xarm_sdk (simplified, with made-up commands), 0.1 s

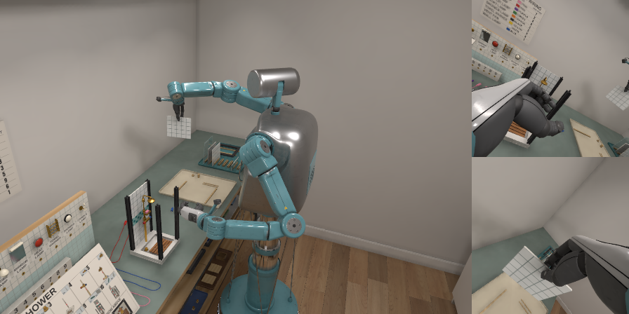R 591 -160 448, 2 -7 -100, 25 -96 8, 0, tips 16 40 124, 22 54 125, 5 54 125. L 268 314 282, 36 -89 -26, -93 -38 0, 31, tips 15 -23 125, 21 -70 125, 4 -70 125. Base. Camera -279 1376 1125, 29 -84 -46, -93 -35 6
right.set_servo_cartesian([590.6, -159.6, 447.8, 175.6, 0.0, 14.6])
right.set_gripper_position(0)
right.move_thumb(15.6, 40.0, 124.2)
right.move_index(21.6, 54.0, 125.2)
right.move_middle(4.7, 54.2, 125.3)
left.set_servo_cartesian([268.3, 314.0, 281.5, 179.7, -74.9, -67.6])
left.set_gripper_position(277)
left.move_thumb(15.4, -23.3, 124.7)
left.move_index(20.9, -69.7, 125.2)
left.move_middle(4.3, -69.5, 125.2)
base.move(0.0, 0.0, 0.0)

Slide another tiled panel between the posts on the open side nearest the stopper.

right.set_servo_cartesian([590.2, -158.2, 448.4, 175.5, 0.0, 14.6])
right.set_gripper_position(2)
right.move_thumb(17.2, 52.0, 120.1)
right.move_index(20.8, 46.4, 122.3)
right.move_middle(4.7, 50.3, 123.4)
left.set_servo_cartesian([268.0, 315.1, 281.2, 179.7, -75.0, -67.6])
left.set_gripper_position(276)
left.move_thumb(15.6, -23.3, 124.7)
left.move_middle(4.3, -69.3, 124.8)
base.move(-8.5, 34.1, -0.7)
